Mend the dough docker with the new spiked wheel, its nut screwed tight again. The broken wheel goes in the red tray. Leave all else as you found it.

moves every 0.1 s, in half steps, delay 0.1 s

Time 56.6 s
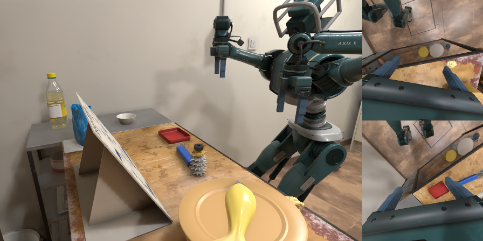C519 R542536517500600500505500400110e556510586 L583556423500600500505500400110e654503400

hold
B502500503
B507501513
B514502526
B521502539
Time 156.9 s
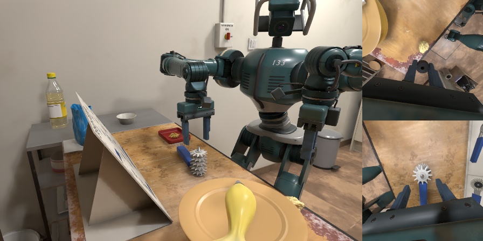C519 R510577424505599491413500451066e485523501 L573565375500600501561500579028e648515379

R478516562476512486500 L472502519
R478518564473512486500 L465502523
R477518560472510484500 L458500527
R480520556473508486500 L456500531
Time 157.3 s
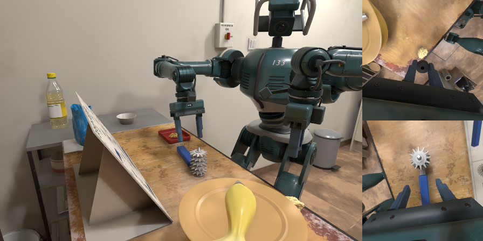C519 R506580437513595471409500458066e477529525 L566565380500600501561499579028e641514378

R484522547475508489500 L450502534
R489524537479508492500 L446504539e443484501
R492526526481506491500 L440502544
R493530523481506491500 L435500548
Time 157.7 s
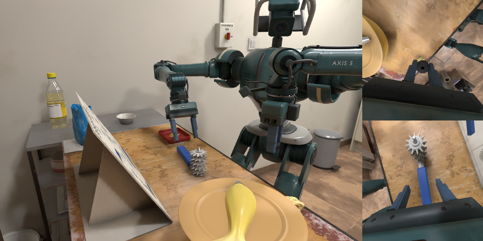C519 R503585445518587455407500463066e476535543 L555566388500600500561499579028e629511378

R493532520482506492500 L431500548
R494536517484504493500e509516546 L426500548
R495538512485502495500 L421502551
R496536505489502497500 L418504553
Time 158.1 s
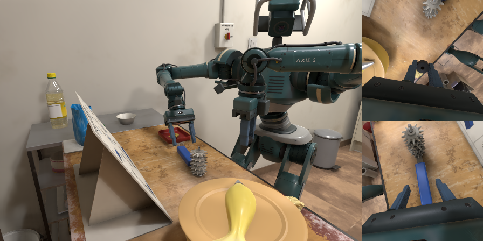C519 R502591448520581445406500466066e478538551 L542566397501600501561499579028e617509380

R498534501492502498500 L416504554e410492532
R499528498494502497500 L422502553
R501524497496500498500 L432502550
R501522495497500499500 L440502544
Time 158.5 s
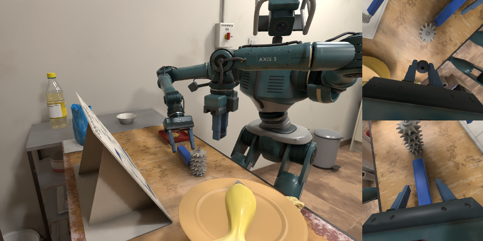C519 R502599449521577440406500467066e479542555 L524566409501600501561499579028e595508388

R500516493 L450500537
R501512495 L458500532
R501508495 L468502524
R502506496 L477502516
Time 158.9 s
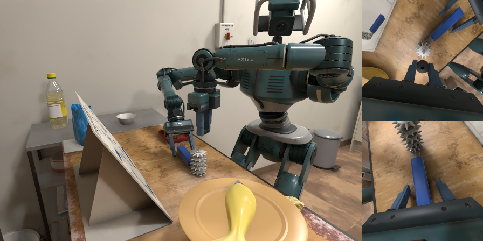C519 R502602447521577439406500467066e479544553 L515567416500600501561499579028e586509393

L486502508
hold
L498500501
hold
R500500500
hold
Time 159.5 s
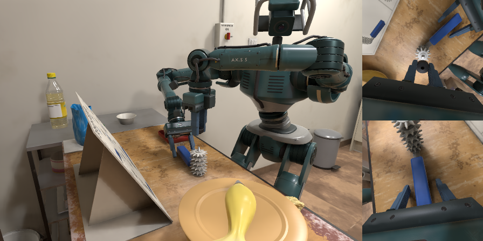C519 R502602447521577439406500467066e479544553 L513567417500600501561499579028e584510395

hold
R503500501500500500460
R505500501500500500460
R505500501500500500460
R501500502500500500460
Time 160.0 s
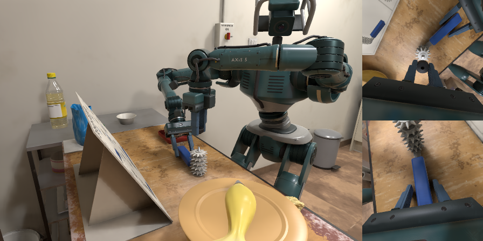C519 R503602447521577439406500467042e479544553 L513567417500600501561499579028e584510395

R500500500500500500460
R500500500500500500466
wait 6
L501502502
L501508502
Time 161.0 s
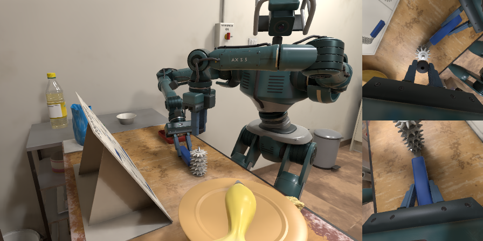C519 R503602447521577439406500467034e479544553 L513567417500600501561499579028e584510395

L503512501
L503516501499500498500
L503520501
L501522502
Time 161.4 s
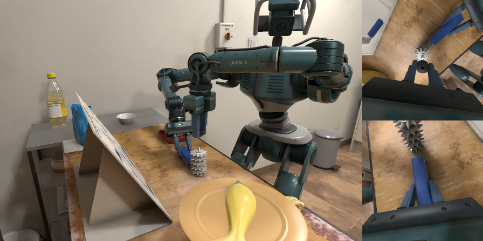C519 R503602447521577439406500467034e479544553 L513570418501600500561499579028e584511394

L500522500e500502500
L500522500
L500520500
L500518500
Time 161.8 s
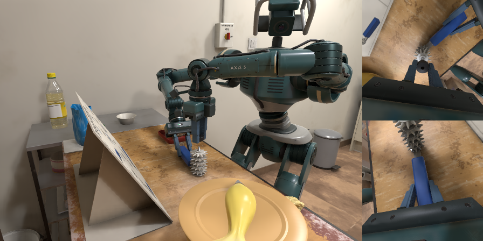C519 R503602447521577439406500467034e479544553 L513575418501600500561499579028e584512394

L500514500
L500510500
L500506500
L500504500
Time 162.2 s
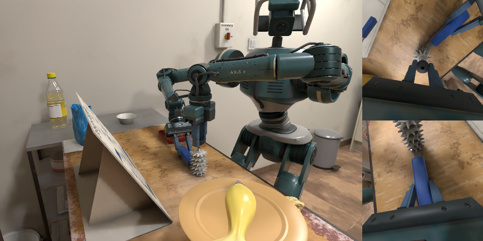C519 R503602447521577439406500467034e479544553 L513577418501600500561499579028e583513394

hold
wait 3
L500498500
hold
L500500500
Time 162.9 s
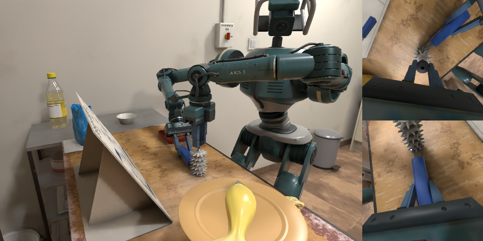C519 R503602447521577439406500467034e479544553 L513577418501600500561499579028e583514394

L498502501499498503500
L498504501
L500504500500498500500
L502504499
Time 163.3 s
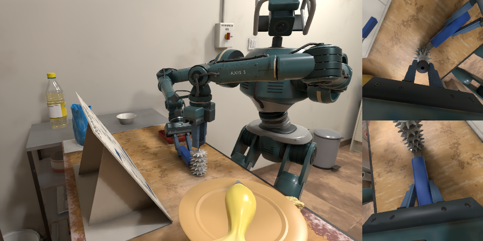C519 R503602447521577439406500467034e479544553 L513578418500600500560500580028e584514394

L500506500
L500506500500498500500
L500506500
L500506500500498500500
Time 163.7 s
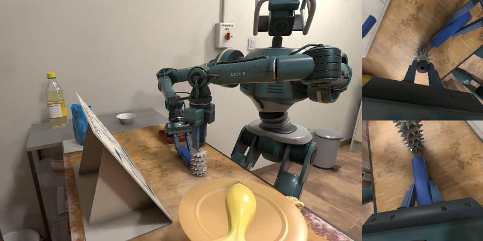C519 R503602447521577439406500467034e479544553 L513579418500600500559500580028e583514394

L500508500500498500500
L498506501
L498504501
hold
